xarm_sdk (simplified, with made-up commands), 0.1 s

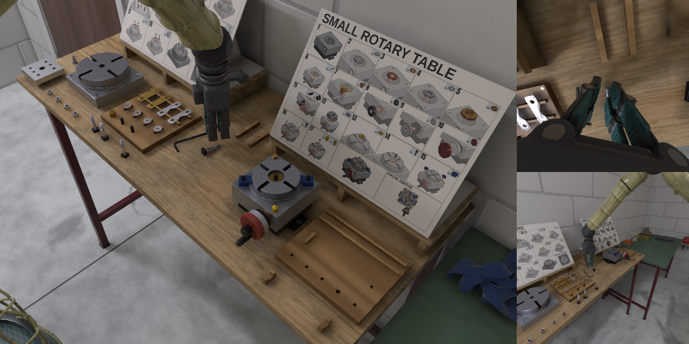R 779 -306 909, 0 0 -100, -56 -83 0, 18. Base. Camera 181 -946 1650, 53 45 -71, 65 -76 0
arm.set_servo_cartesian([778.5, -305.6, 908.7, 179.9, 0.3, -33.9])
arm.set_gripper_position(137)
base.move(0.0, 0.0, 0.0)

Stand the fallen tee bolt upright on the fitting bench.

arm.set_servo_cartesian([780.1, -308.7, 904.0, 180.0, 0.3, -24.7])
base.move(0.0, 0.1, 0.0)
